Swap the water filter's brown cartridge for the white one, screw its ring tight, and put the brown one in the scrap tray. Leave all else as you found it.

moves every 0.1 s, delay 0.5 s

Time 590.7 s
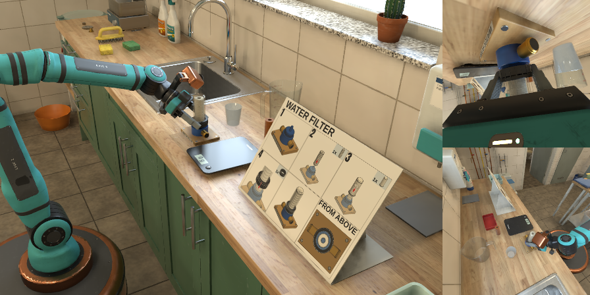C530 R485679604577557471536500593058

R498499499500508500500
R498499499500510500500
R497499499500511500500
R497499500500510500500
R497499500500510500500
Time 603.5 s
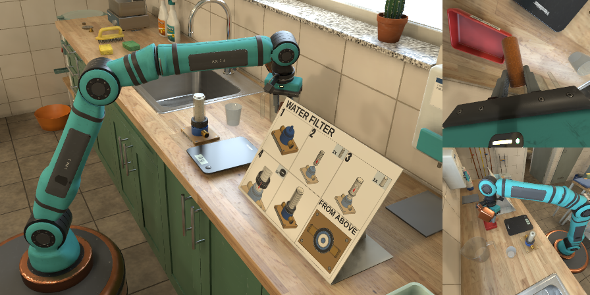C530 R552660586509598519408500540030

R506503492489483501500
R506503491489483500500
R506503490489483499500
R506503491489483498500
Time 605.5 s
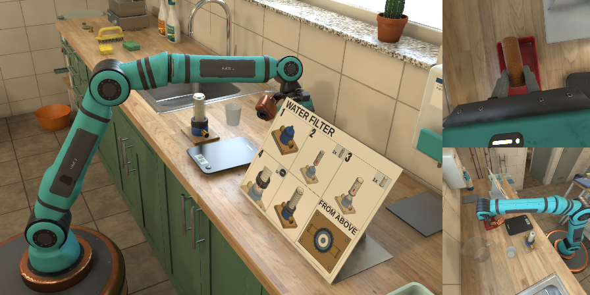C530 R567678568525589462416500445030

R496503502499503499500
R495507503499503499500
R495509502
R496511501
R496512501
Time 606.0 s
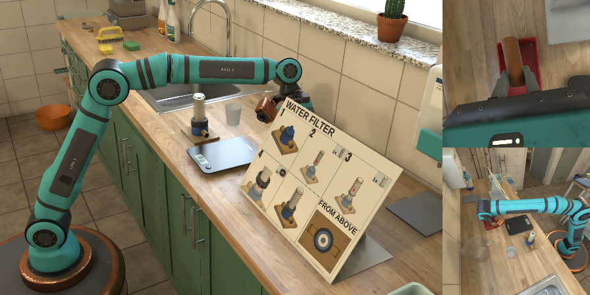C530 R568678568526588461417500445030

R497512501
R497510501
R498508500
R499506499
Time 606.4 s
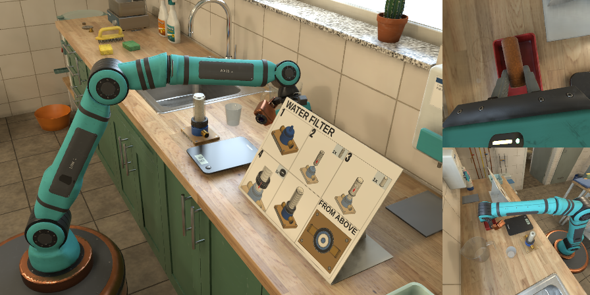C530 R566681569526588460415500447030

R499505500
R499505500
hold
hold
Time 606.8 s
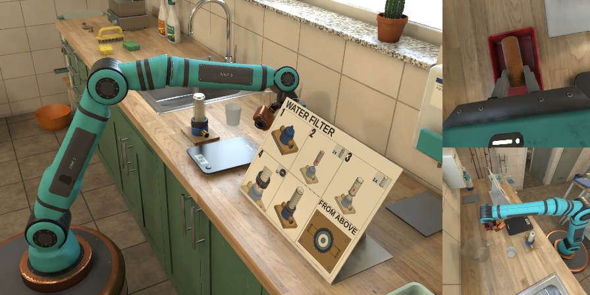C530 R566686569525588460415500447030

hold
R498499501500500500508
R498499501500500500515
R498499501500500500512
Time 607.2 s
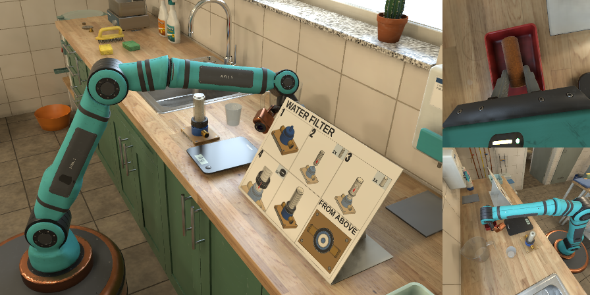C530 R566689569525588460415500447030

R499497500
R499494500
R499488500501500500500
R499480500502500501500
R500472500503500502505
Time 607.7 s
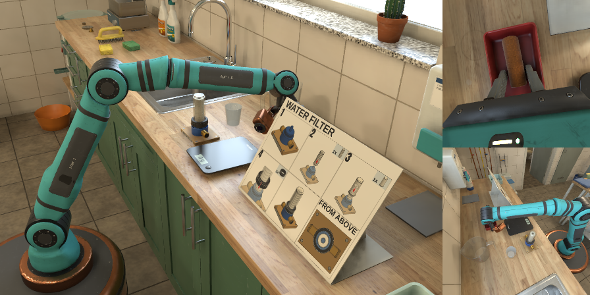C530 R566689569525588460415500447046

R500464500504500503500
R500459501505501503518
R497457502507501504500
R494457503508501505513
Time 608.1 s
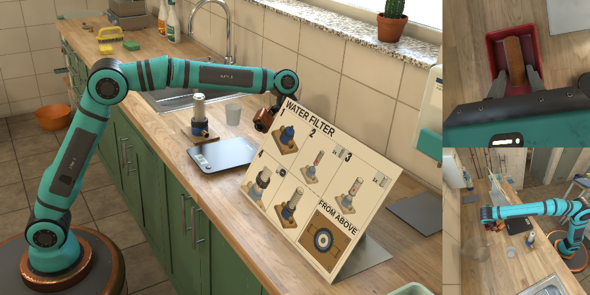C530 R566688569525588460415500447043

R491457503509501505500
R490457503508502505513
R488457503507502504500
R488459504506502504508
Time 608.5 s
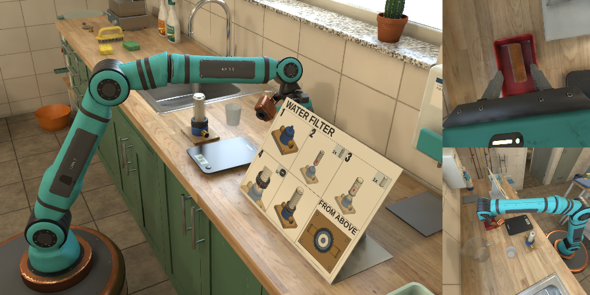C530 R566678569523590463415500447057

R487463505505502503500
R489469506505502503504
R491478505
R494485504502501501500
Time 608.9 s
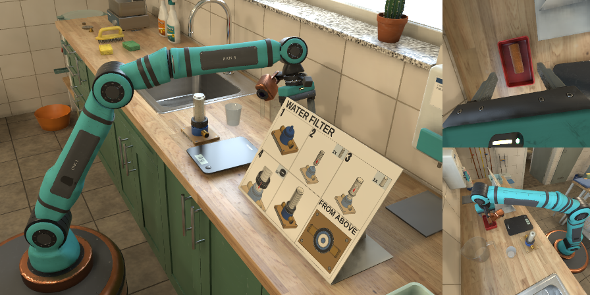C530 R564661570516595474414500449088

R496491502
hold
R498498501
hold
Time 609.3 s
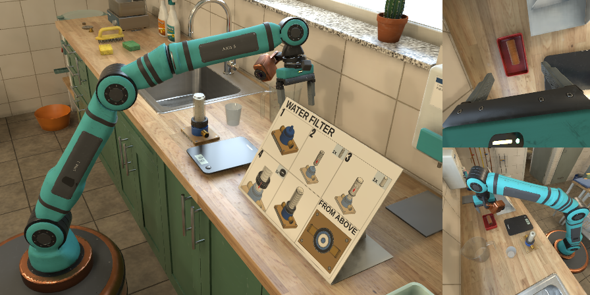C530 R560649571512597479413500450100

hold
hold
hold
hold
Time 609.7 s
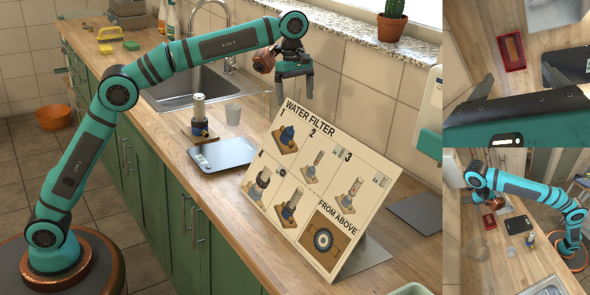C530 R559644572510598482413500451100

hold
hold
hold
hold
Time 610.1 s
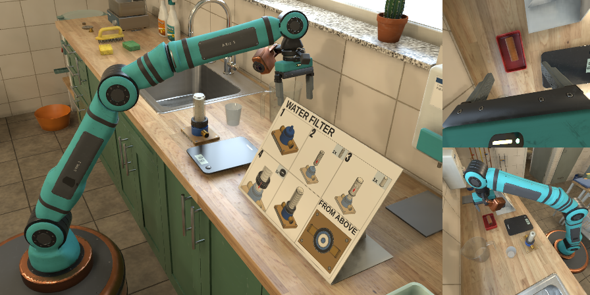C530 R559644572510598482413500452100

hold
hold
hold
hold
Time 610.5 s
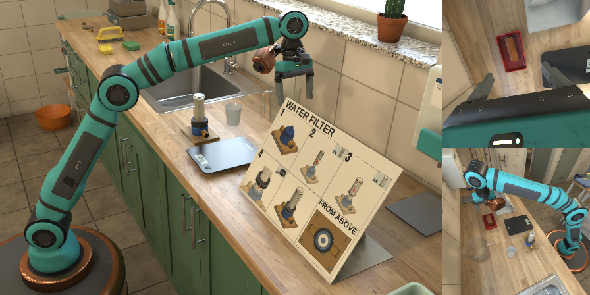C530 R559644572510598482413500451100

hold
hold
hold
hold
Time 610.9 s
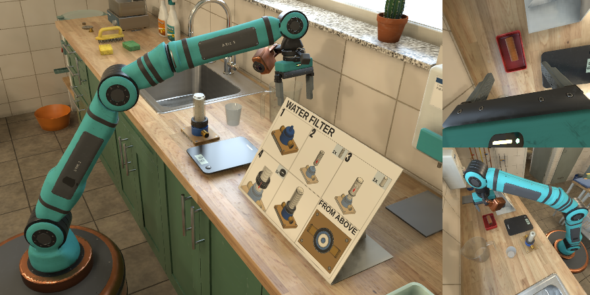C530 R559644572510598482413500451100

done
